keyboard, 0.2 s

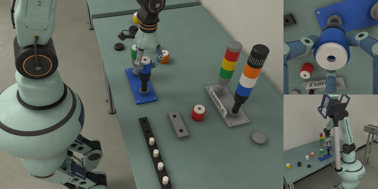R 20 635 756, -4 100 -6, 51 7 86, 41, tips 0 -27 146, 27 16 146, -23 14 146. Base. Camera 804, 1 73 69, 100 -1 0

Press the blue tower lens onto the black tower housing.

> f6 x15
